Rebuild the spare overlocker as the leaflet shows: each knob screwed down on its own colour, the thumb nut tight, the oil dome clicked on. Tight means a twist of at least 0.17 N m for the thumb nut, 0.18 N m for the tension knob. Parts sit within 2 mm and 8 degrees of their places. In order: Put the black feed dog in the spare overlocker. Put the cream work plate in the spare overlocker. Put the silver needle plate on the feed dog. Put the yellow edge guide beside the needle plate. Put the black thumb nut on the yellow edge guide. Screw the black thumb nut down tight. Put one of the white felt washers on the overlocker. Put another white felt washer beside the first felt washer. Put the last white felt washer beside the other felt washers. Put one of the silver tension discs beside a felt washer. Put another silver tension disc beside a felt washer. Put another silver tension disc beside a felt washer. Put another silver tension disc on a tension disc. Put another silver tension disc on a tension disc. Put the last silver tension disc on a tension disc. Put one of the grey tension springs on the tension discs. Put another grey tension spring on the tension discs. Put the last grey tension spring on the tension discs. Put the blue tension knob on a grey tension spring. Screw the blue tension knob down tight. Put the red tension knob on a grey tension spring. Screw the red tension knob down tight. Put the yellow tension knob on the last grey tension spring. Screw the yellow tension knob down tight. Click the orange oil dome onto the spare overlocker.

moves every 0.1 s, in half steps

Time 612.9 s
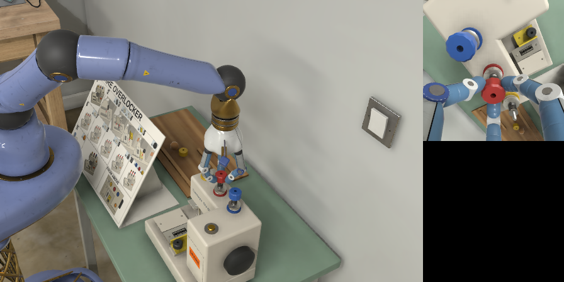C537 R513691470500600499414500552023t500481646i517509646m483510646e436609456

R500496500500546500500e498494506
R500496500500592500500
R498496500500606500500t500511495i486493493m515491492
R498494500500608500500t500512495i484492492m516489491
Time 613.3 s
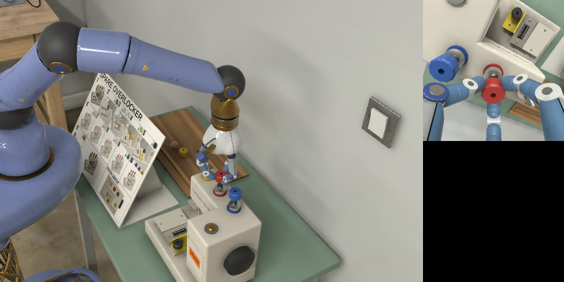C537 R513691470499600500463500593023t500481646i517509646m483510646e436606460

R500496500500608500500t500514493i482491490m518488489
R500496500500608500500t500515493m519488489e501490522
R500496500500608500500t500514493
R498496500500608500500m518488489
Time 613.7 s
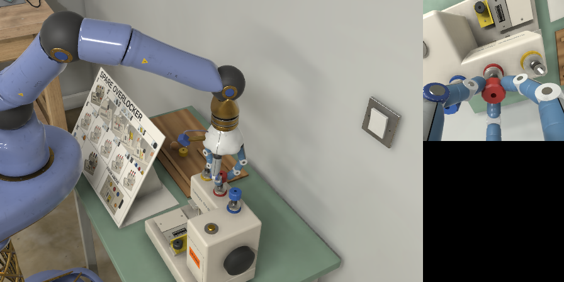C537 R513691470499600500543500590022t500481646i517509646m483510646e436603465

R498496500500606500500
R500496500500608500500
R498496500500608500500
R498496500500608500500e501494520
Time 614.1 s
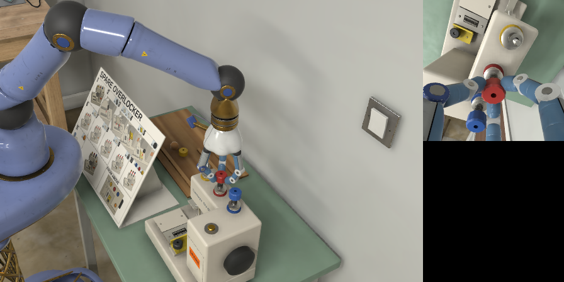C537 R514691471500600501596500529022t500481646i517509646m483510646e437601472

R498496500500608500500
R498496498500606500500
R498496500500608500500
R498494500500608500500
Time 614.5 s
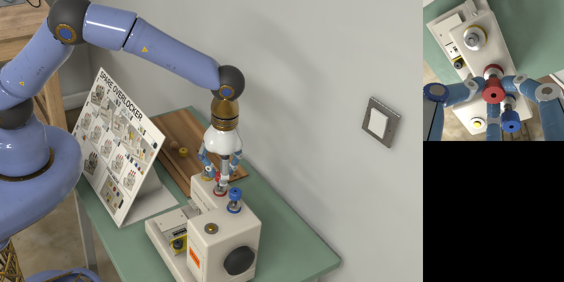C537 R514691470500600501587500451022t500481646i517509646m483510646e437600476

R498494500500606500500
R498494500500608500500i481492490e501496516
R498494498500608500500
R500494498500606500500
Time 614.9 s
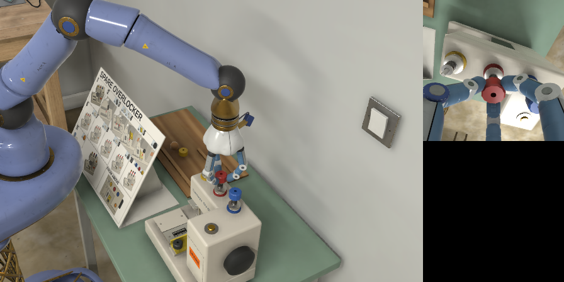C537 R514691470501600501523500403022t500481646i517509646m483510646e438599481

R500494498500606500500
R498496498500608500500
R498496500500608500500
R500496500500606500500
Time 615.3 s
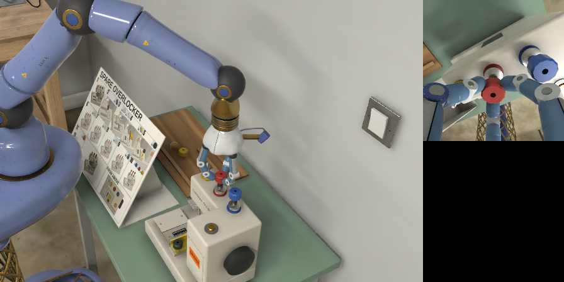C537 R514691469501600500444501417022t500481646i517509646m483509646e439599486

R500496500500608500500e503500518
R498496500498608500500
R498496500498608500500
R498496500500600500500i482493490m519490489
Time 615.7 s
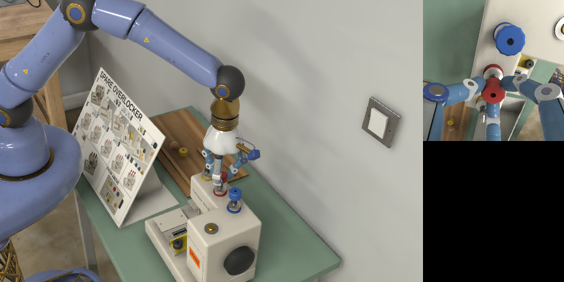C537 R514691469501600499401501484022t500481646i517509646m483509646e440599491

R498496500500562500500
R500496500500520500500
Rt500511495i485495493m516491492
R498496500500500500500t500509496i487496494m513493493
hold
Rt500507497i490497496m510494495
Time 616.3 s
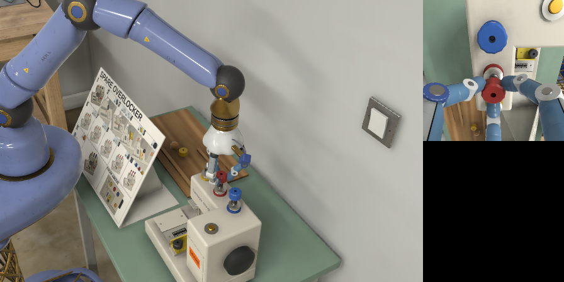C537 R514691469501600499400501502023t500481646i517509646m483510646e441600493

Rt500503499i497499499m504498499
R498496500500494500500t500499500i501500500m499500500
R498496500500456500500i501501500m499501500
R498498500500414500500t500499499i501501499m499501499e495498476
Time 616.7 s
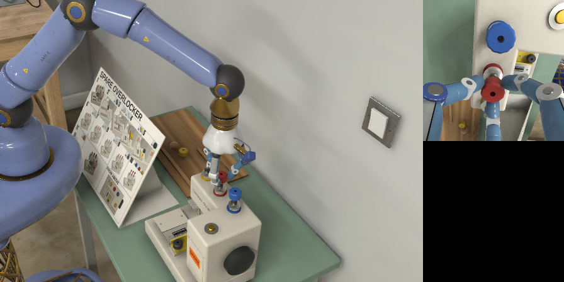C537 R514690469501600499401501488026t500478646i518510646m481510647e440599492

R500500500500394500500t500499499i502501499m499501499
R500500500500392500500t500495500i505503500m495503500
R500500500500392500500t500491500i507504500m493504500
R500500500500392500500t500494501i506504501
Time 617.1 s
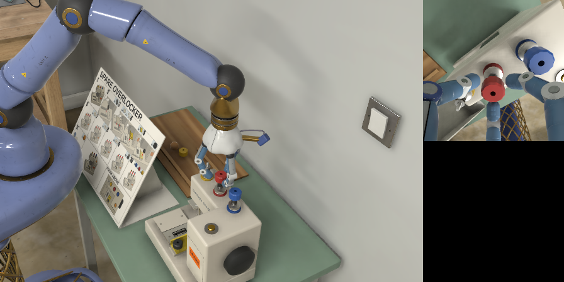C537 R514690469501600500450500414039t500471646i523513646m476513646e439599487

R500500500500394500500m497502500
R500500500500394500500e495500474
R500498500500392500500
R500498500500394500500
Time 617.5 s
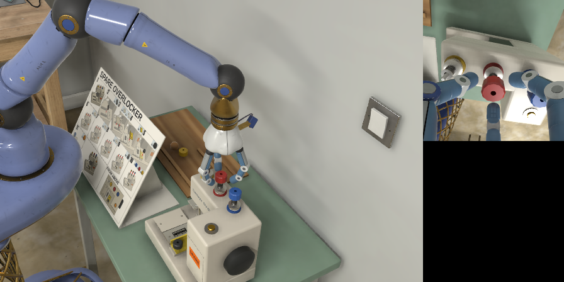C537 R514690470501600500529500404043t500470647i526515646m475515646e438599482

R500498502500394500500
R500500502500392500500
R500500500500394500500
R500500500500392502500e497506470
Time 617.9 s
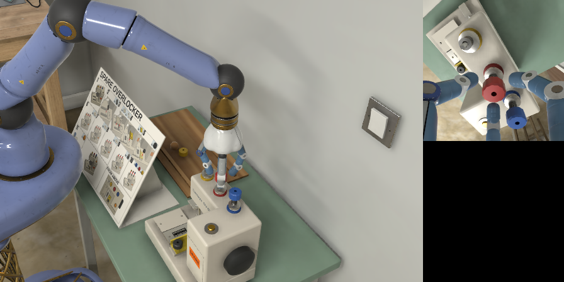C537 R514690471501600501590500455043t500470647i526515646m475515646e437599478

R500498500500392502500
R500498498500392500500
R500500500500394500500
R500500500500392500500
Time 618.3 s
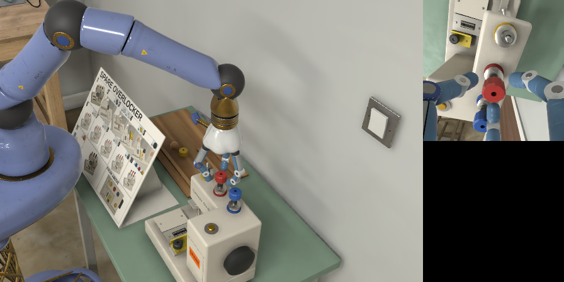C537 R514690471500600500593500536043t500470647i526515646m475515646e437601472

R500500498500392500500
R500500500500392500500e497512470
R500500500500394500500
R500500498500394500500t500503500i498499500m502499500
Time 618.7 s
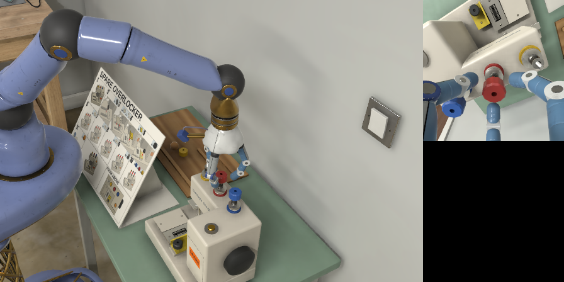C537 R513690470499600500538500593043t500471647i526515646m475515646e436603466

R500500500500392500500t500504499i496498499m503498499
R500500502500392500500t500510497i488493496m512493496
R500500500500394500500t500502500i498499500m502499500e499516470
R498500500500392500500t500498501i502501501m498501501
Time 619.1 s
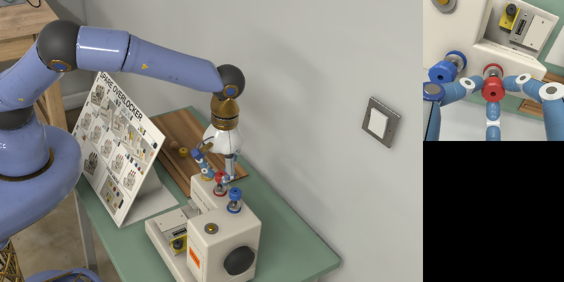C537 R513690470499600500458500591030t500477646i519511645m480511645e436606461

R500500498500392500500m495503502
R500500500500400500500
R500500500500438500500t500499500m499501501
hold
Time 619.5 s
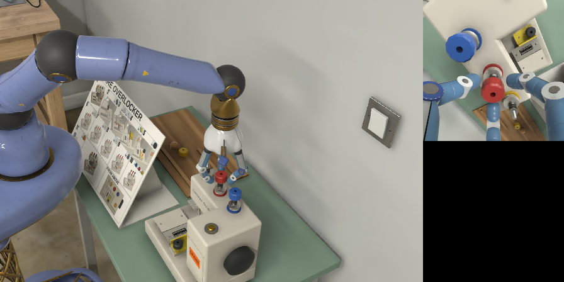C537 R513690469500600499415500552037t500473647i523513646m476513647e436609456

R500500500500498500500
Rt500503500i498499500m502499500
Rt500505500i496498500m505497500
hold
Rt500505500i496498500m505497500
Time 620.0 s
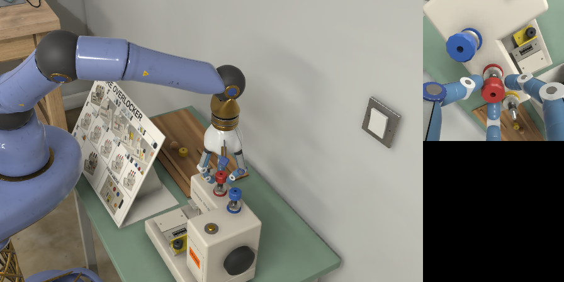C537 R513690469500600499414500552031t500477647i521512646m479512647e436609456

Rt500501500i499499500m502499500
Rt500507497i492495496m510495495
Rt500512494i485491492m517490491
Rt500509496i490494495m513492493
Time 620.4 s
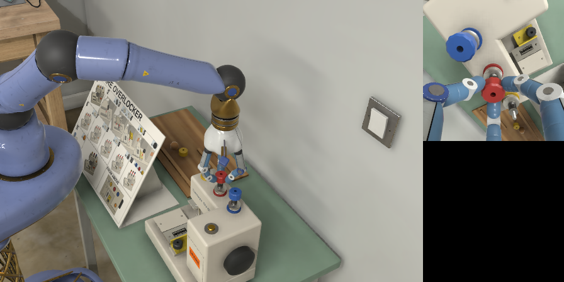C537 R513691469500600499415500552023t500481646i516509645m483511646e436609456

Rt500510495i489494494m514491492
Rt500512494i486492492m517489490
Rt500514493i484491491m518488489
hold
Ri484491491m519487489
R500498500500508500500
R500498500500546500500
R500498500500586500500e499486518
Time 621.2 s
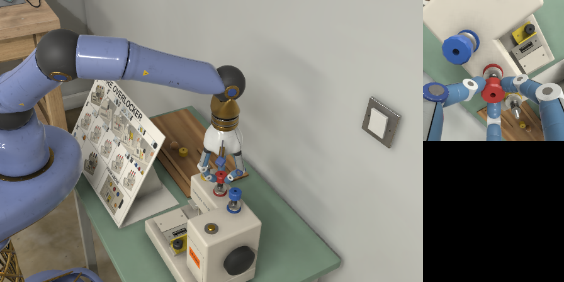C537 R513691469499600500423500564022t500481645i516509645m483511646e436608457

R500498500500604500500t500515493i483491490m520486488
R500498500500608500500t500517491i480489488m522485485
R500498500498608500500t500519490i477488486m524483483
R500498500500608500500t500520489i476487485m525482482e501488524
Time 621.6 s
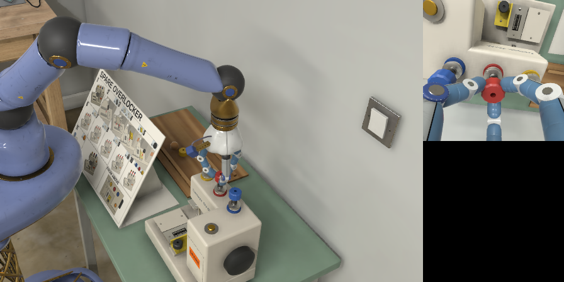C537 R513691470499600500493500600022t500481645i516509645m483511646e436604463

R500498500500608500500
R500496498500606500500i477488485
R500496500500608500500
R500496498500608500500
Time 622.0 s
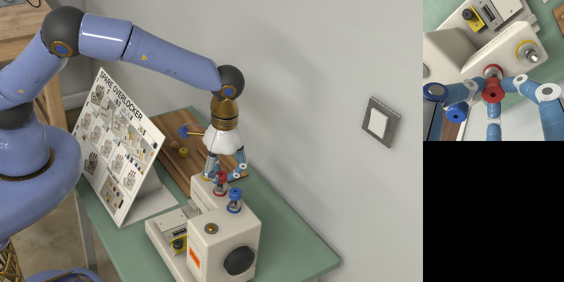C537 R513691471500600501569500573022t500481645i516509645m483511646e436602469

R500496498500608500500e503494520
R500496498500608500500
R498496498500608500500
R498496498500606500500
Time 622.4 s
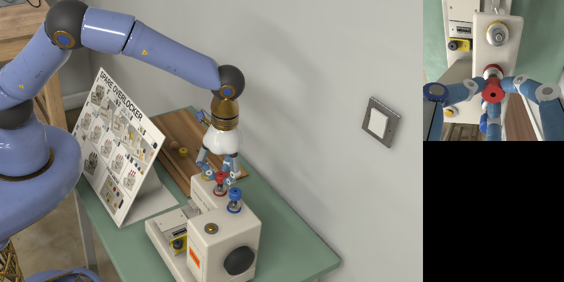C537 R514691471500600501600500499022t500481645i516509645m484511646e437600474

R498496498500608500500i476488485m524481482
R498496498500608500500
R498498498500608500500e503498516
R498498498500608500500
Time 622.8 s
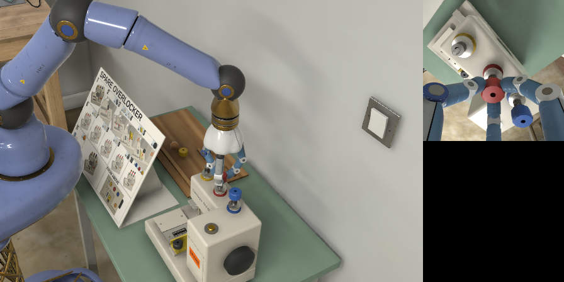C537 R514691470501600501567500426021t500481645i515509645m483510646e438600479

R498496498500608500500
R496496500500606500500
R496496500500608500500
R496498500500608500500
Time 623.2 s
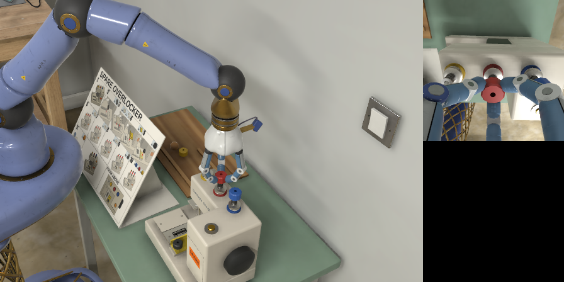C537 R515691470501600500492500400021t500481645i515509645m483510646e439599484

R496498500500608500500
R498498502500606500500e503500516
R498496502500608500500
R498496502500608500500
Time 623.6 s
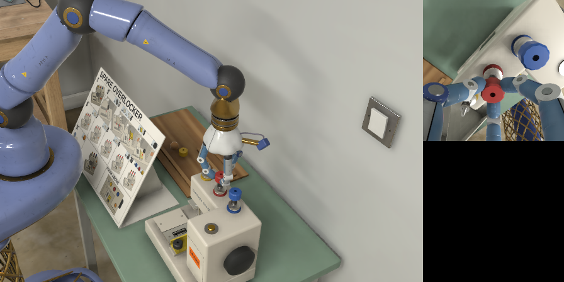C537 R514691469501600499421501438021t500481645i515509645m483510646e440599488

R498496502500608500500
R498496502500600500500
R500496502500562500500m524481482
R500496502
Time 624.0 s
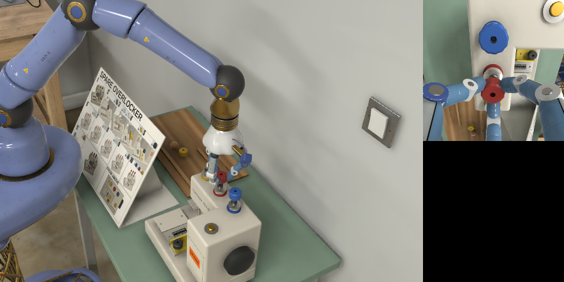C537 R514691469501600499400501501021t500481645i515509645m483510646e441600493

R500496502500502500500
hold
Rt500516493i482490490m519486488
Rt500505498i494496497m507494497
R498496502500492500500t500499500i501500500m499500500
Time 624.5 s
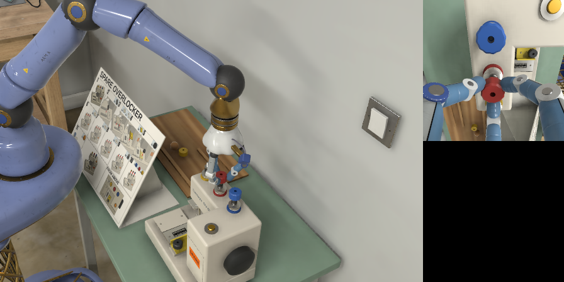C537 R513691469501600499400501502023t500480646i516509645m482510646e441600493

R498496502500454500500i501501500
R500498502500414500500t500499499m499501499
R500500500500396500500t500499499i501501499m498501499e495498472
R500500500500392500500t500495500i505502500m494504500
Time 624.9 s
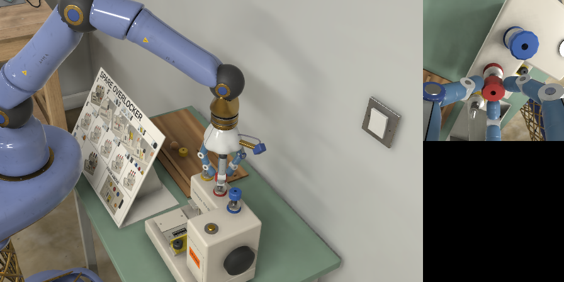C537 R514690469501600499418501442028t500478645i518512645m481511645e440599489

R500500500500392500500t500493501i508503500m494504501
R500500500500392500500i507503501m495503501
R500498500500392500500
R500498500500392500500t500498500i502501501
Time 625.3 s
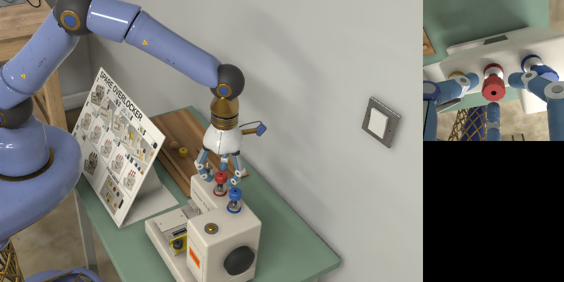C537 R514690470501600500487500401042t500471646i525515646m475514646e439599485

R500500500500392500500m499501500
R500502498500394500500e497504472
R500500498500394502500
R500498500500394502500
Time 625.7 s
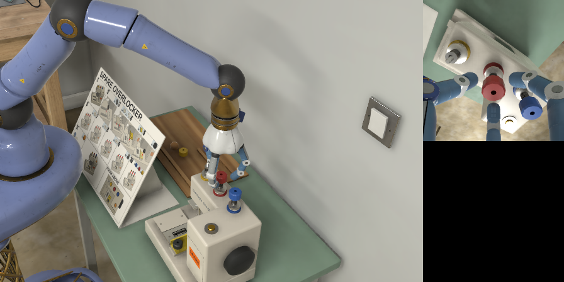C537 R514690470500600501564500423044t500470646i526515646m474515646e438600480

R500500502500392500500
R500500500500392500500
R500500498500394500500e497504470
R500500500502394500500
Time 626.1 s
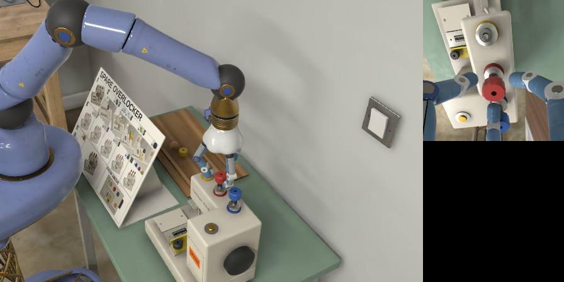C537 R514690470500600501600500495044t500470646i526515646m474515646e437600475

R500500500502392500500
R500500502500394500500
R500498500498392500500
R500498500500394500500
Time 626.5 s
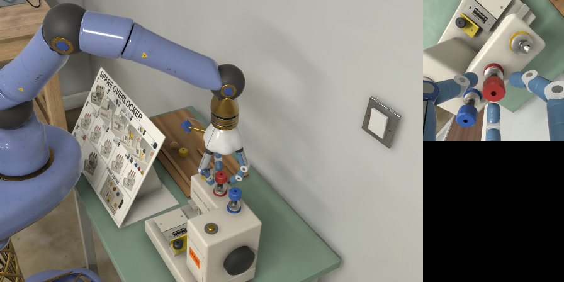C537 R513690471499600500572500570044t500470646i526515646m474515646e437601470

R500500502500394500500e497512470
R500500500500392500500t500502500i498499500m502499500
R500500498500394500500i496497499m504497499
R500502500500394500500t500512496i484491493m516491493
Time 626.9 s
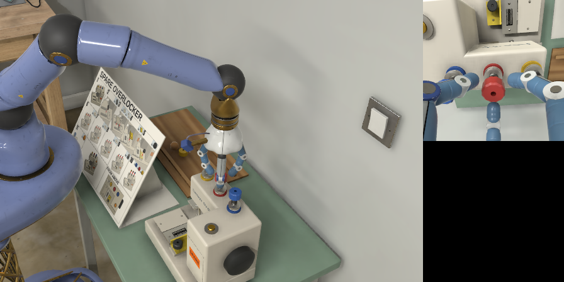C537 R513690470499600500498500600038t500472646i523513646m477513646e436604463

R500500502500394500500t500501500i498499500m502499500
R500500502500392500500t500509497i490494496m510494496
R500500500500392500500t500495502i507503503m494504503e499518470
R500500500500402500500t500496502
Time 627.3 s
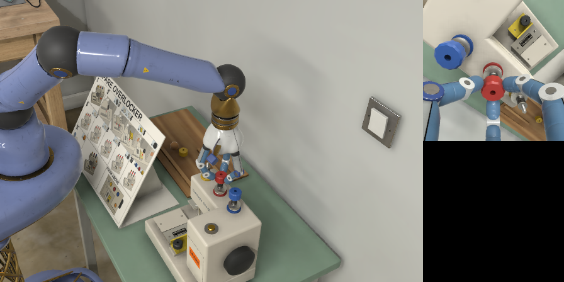C537 R513690470499600499426500567030t500476645i519512645m481511645e436607458

R500500498500440500500t500494503i508503503m492505503
R500500500500478498500t500498501i503502501m497502501
hold
Rt500504500i497498500m503499500
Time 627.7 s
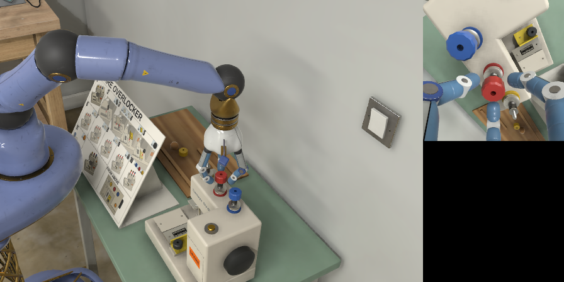C537 R513690470500600499415501552039t500473647i524514647m476514647e436608456

Rt500506500i495497500m505497500
Ri495497500
Rt500505500i495497500m505497500
Rt500504498i495498498m504498498
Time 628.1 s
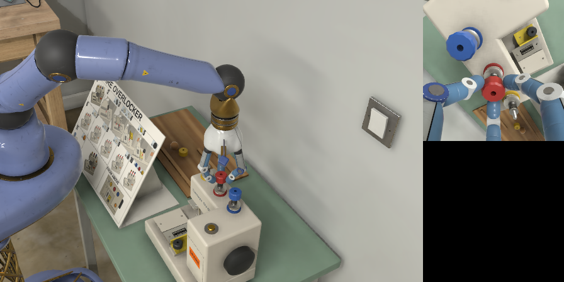C537 R513690470500600499415501552027t500479647i519511647m481511647e436608456

Rt500511495i487492493m513493493
Rt500514493i483490490m517490490
Rt500516493i481489489m519489490
Rt500519491i478487486m522487487
Rt500520490i477487485m523486485
Rt500519490i477487486m522486486
R500496500500508500500t500518491i478488487m521487487
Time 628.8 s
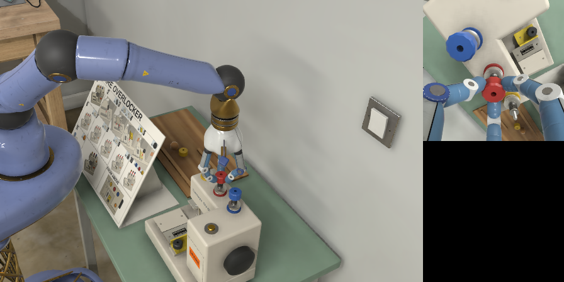C537 R513691470500600499415501552022t500481646i516509645m484510645e436609456

R500496500500546502500
R500496500500586502500t500517492i479488488m520487488
R500496500500604500500
R500496500500606500500e499486522
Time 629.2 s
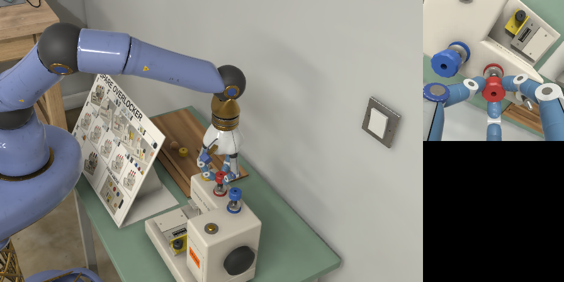C537 R513691470499600499454500589022t500481646i517509646m484510645e436606460

R498496500500608500500t500516492i480489488m518487488
R498496500500608500500t500515493i481490489m517487490
R498496502500608500500m517488490
R500496502500608500500i482490490
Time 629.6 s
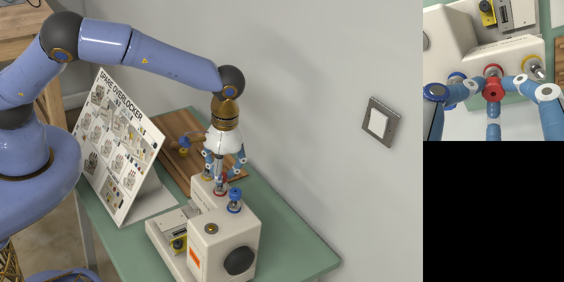C537 R513691470499600500534500594022t500481646i516509646m483510646e436603466

R500496500500608500500t500514493i483491490e501494522
R500496500500608500500m516489490
R498498500500608500500i484491491m516489491
R498498500500606500500
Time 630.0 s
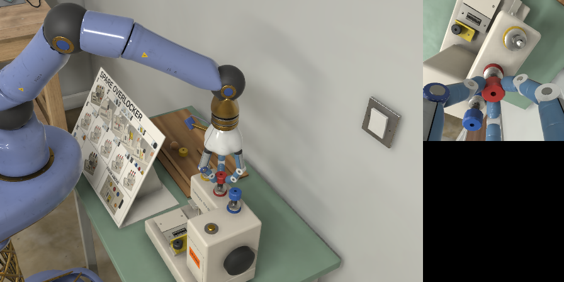C537 R514691471500600501592500538022t500481646i516509646m483510646e437601471

R500498500500606500500
R500498500500608500500
R500498500500608500500e501494516
R500498500500608500500
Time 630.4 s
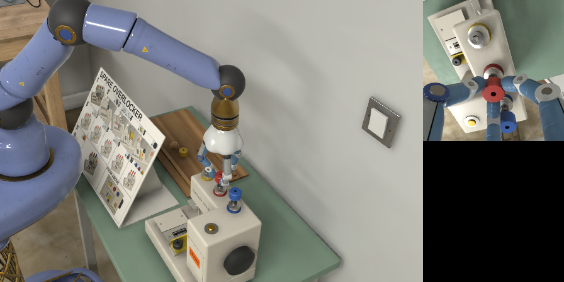C537 R514691470500600501591500459022t500481646i517509646m483510646e438600476

R498498500500608500500
R498498500500606500500
R500498500500606500500
R500498500500608500500
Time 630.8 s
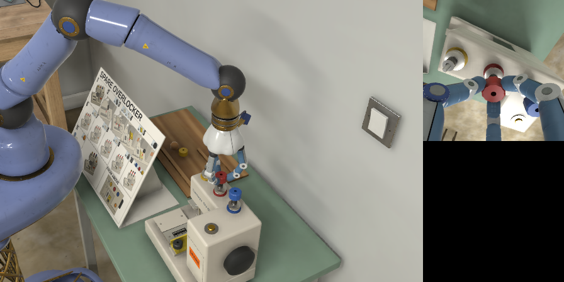C537 R514691470501600501532501405022t500481646i517509646m483510646e439599481

R500498500500608500500
R500498500500608500500e501498516
R500498500500608500500
R500496500500608500500i483492490m516488490
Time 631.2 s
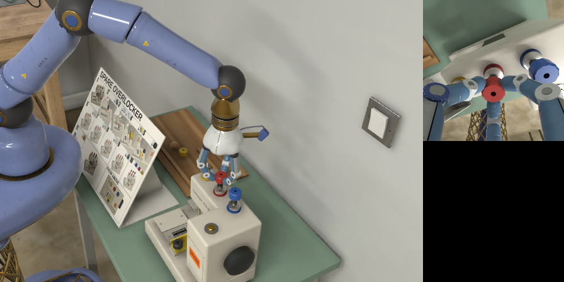C537 R514691470501600500452501412022t500481646i517509646m483510646e440599486

R500496500498608500500
R500498500498608500500
R500498500500608500500
R500498500500598500500e503502516
